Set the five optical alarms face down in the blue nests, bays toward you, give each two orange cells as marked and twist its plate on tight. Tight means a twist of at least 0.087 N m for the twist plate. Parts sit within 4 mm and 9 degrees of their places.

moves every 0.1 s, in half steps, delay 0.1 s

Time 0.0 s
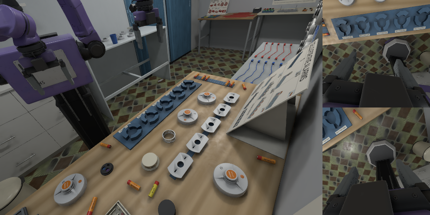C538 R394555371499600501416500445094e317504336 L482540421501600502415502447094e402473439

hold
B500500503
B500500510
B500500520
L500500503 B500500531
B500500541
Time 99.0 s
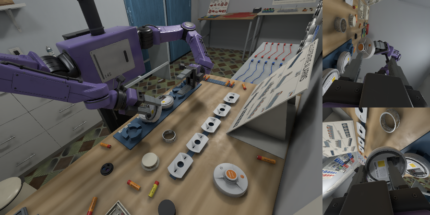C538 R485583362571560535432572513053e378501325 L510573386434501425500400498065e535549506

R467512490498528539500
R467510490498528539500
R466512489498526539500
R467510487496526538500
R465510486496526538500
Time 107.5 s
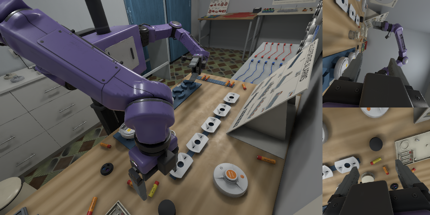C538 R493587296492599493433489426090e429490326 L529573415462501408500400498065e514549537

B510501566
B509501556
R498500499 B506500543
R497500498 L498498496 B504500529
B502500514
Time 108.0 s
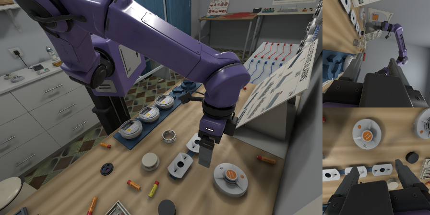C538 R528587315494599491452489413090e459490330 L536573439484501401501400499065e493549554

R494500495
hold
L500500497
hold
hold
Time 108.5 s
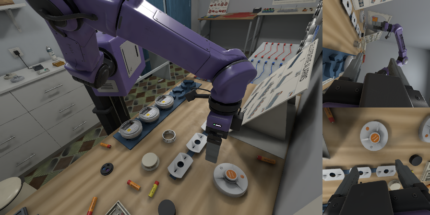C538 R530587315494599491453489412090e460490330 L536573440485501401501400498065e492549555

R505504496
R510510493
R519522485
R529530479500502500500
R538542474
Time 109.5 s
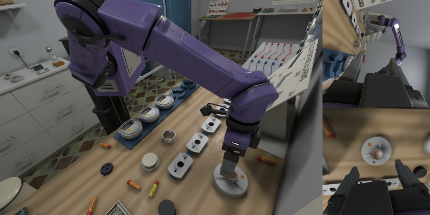C538 R539597309493599491452489413090e471500328 L536573440485501401501400498065e492549555

R510514493498500499500
hold
hold
hold
hold
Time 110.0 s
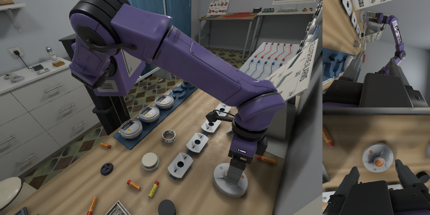C538 R542601307493599491451488413090e474503328 L536573440485501401501400499065e492549555

hold
R500504500
R500510500
R500524500
R500534500500500500503
R497540500
R496540502500500500493e509518492
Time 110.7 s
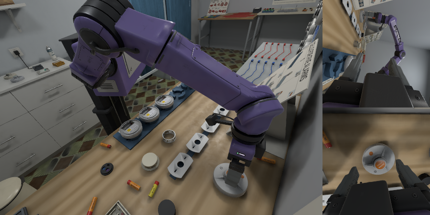C538 R542605307493599491451488413093e476505328 L536573440485501401501400498065e492549555

R496536502
R496530502
R499522502
R500514500
hold
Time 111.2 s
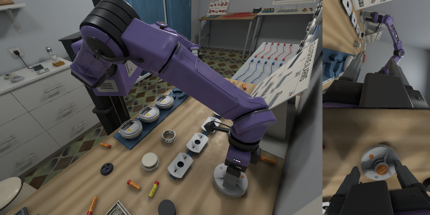C538 R542611307493599491451489413086e477507327 L536573440485501401501400498065e492549555

R500502500500500500503
R500500500
R500500500500500500496
hold
hold
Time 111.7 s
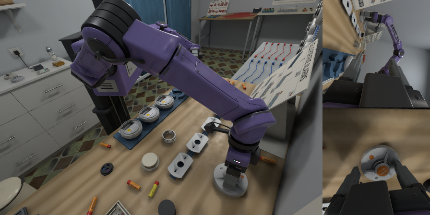C538 R542612307493599491451488413085e478508327 L536573440485501401501400499065e492549555

hold
hold
R500500500500500500475
hold
hold
R498512499500500500493
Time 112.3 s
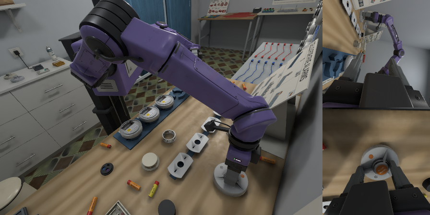C538 R542610307494599491451489413061e477507327 L536573440485501401500400499065e493549554

hold
hold
hold
hold
R498508499500500503503
R498506499500500503505
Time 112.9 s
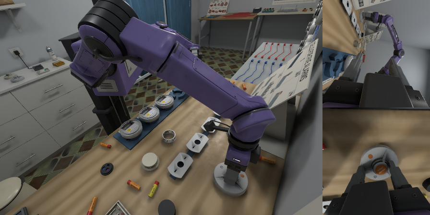C538 R542610307494599491451489413060e477507327 L536573440485501401501400499065e493549554

R501502498
R501498498499502502511
R503496500
R502496501497500500508
R500498503
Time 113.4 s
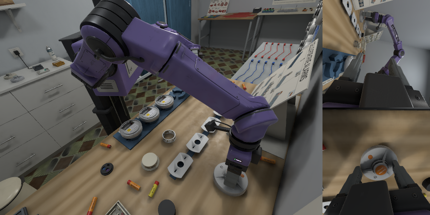C538 R542610307493599491451488414084e477507327 L536573440485501401501400498065e492549555

R500502503
R502508501
R502516501
R500516500
R500514500500502500504
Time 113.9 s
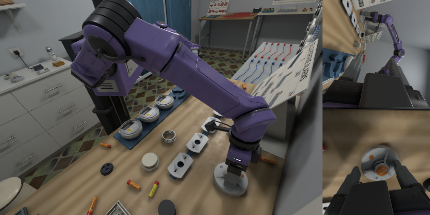C538 R542611308493599490451488413084e478507328 L536573440485501401501400498065e492549555

hold
hold
R500500500500500500497
hold
hold
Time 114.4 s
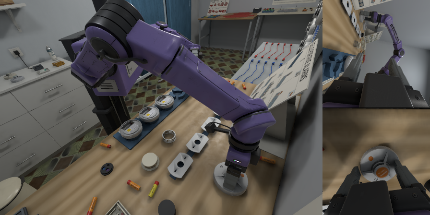C538 R542613308493599490451488414085e479508328 L536573440485501401501400499065e492549555

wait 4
R503502500
hold
hold
hold
R500502500500500500475
hold
hold
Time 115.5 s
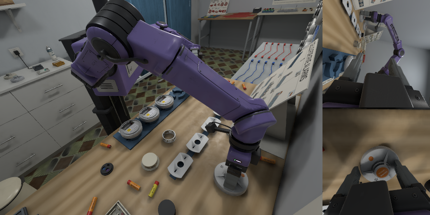C538 R543612308493599489451487414077e479508328 L536573440485501401501400499065e492549555

hold
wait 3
R498500499
R500494500
R500488500
R501478506
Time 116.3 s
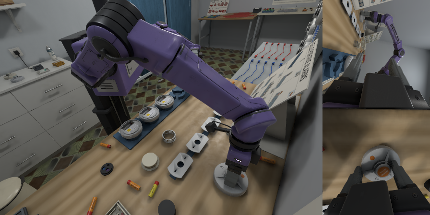C538 R543612308493599489451487414072e479508328 L536573440485501401501400499065e492549555

R499470512501498498500
R499464522503496500500
R499462534504492498500
R498458552507490498500
R493456568508486496500e471466505
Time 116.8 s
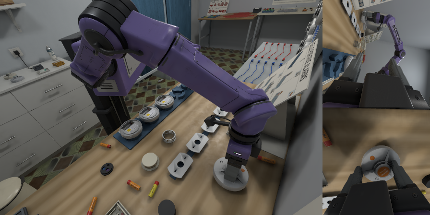C538 R542607310494599491452489413072e477504329 L536573440485501401501400499065e492549555

R492454580511486496500e466466502
R493456585515484494500
R494456584519484492500
R493458581523486490500
R494458576527486491500 L501500498500500503500
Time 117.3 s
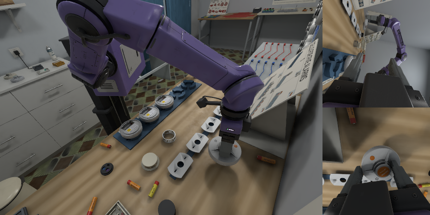C538 R541597328499600500462499407072e468496328 L536573440485501401501400499065e492549555

R494458574530486490500 L500500497501500506500
R494460571531486489500 L501500496503500510500
R493462568531486489500 L502502491503500512500
R493466568531486489500 L501502488504500518500
R492468570533486490500e468524463 L503504487504502521500
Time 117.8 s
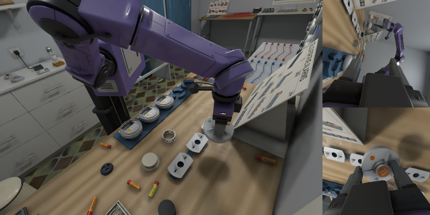C538 R540589341505598518471519406072e461496324 L536573439485502401505400498065e493549554

R492470570533486490500 L503504487503502522500
R492470570535488491500 L504504488503500522500
R493472568535488491500 L503502487503500522500
R494476571533490493500 L500502487504500521500
R495480569533492493500 L500502487504502521500
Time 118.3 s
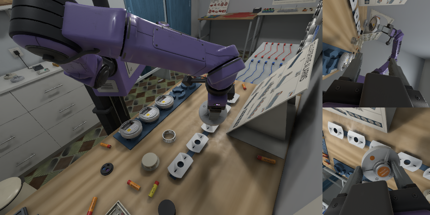C538 R538583356509591541482542411072e456501317 L537574436484501401520402495065e496550553

R495484569533494493500 L500504487506502522500
R494486571535496491500 L501504488505500524500
R495490572536498492500 L503502487505500524500
R494494574536498492500 L503502487503500522500
R497496573536500492500 L503500487503500522500
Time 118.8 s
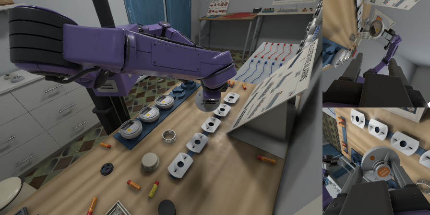C538 R537579371511578562489563423072e454507312 L538574434483502401536407492065e498549551

R498498574536500492500 L501502488503500522500
R499498573536502492500 L500502487504502521500
R496498570536500492500 L501502486506502522500
R494498571536500492500 L501500486506502522500
R492500572536500492500 L502500484505500524500
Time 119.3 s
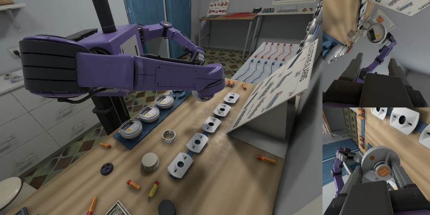C538 R536578386514559579492581441072e456516309 L539575431482501402550414490065e500549549

R494500574536502492500 L503502487503500522500
R495498572536502492500 L503502487503500522500
R496498570536500492500 L501502488504500521500
R495498569535500494500 L500502487504502521500
R493500568535500494500 L500502487504502521500
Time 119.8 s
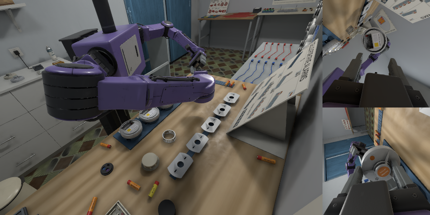C538 R535578401516537592497593464072e460526307 L539575428481501402563424487065e503549547

R494498561530502493500 L501502488505502524500
R494498551526502495500 L501502488505500524500
R496500538518500496500 L503502487505500524500
R495500526514500498500 L503502487504500521500
L503502487504500521500
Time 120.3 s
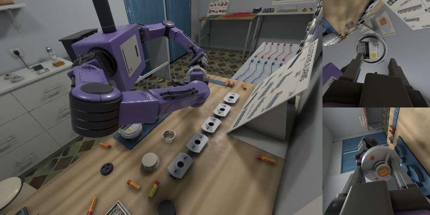C538 R533577412518517597500599483072e465537307 L540576425480501402575436485065e505548545

R498500506 L503502487504500521500
L501502488503500520500
L502502491502500517500
L502502494501500511500
L502500497501500508500
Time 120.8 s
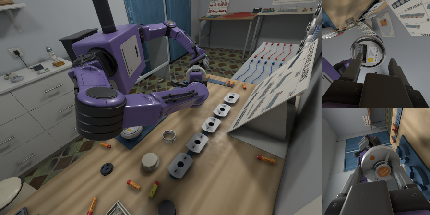C538 R533577414518513598500599487072e465539307 L541577423480500402583447483065e507548543

hold
R500500500
L500500500
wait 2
L500500497
L499500494
L497502488500502500500
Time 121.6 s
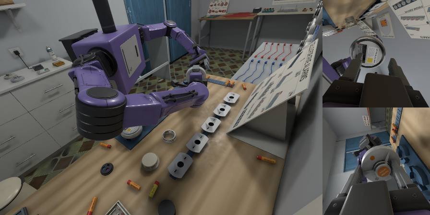C538 R533577414518513598500599487072e465539307 L541577422480500402585451483065e508548542

L496502482
L495502476e510510487
L494500475
L493498477501500498500
L495498481
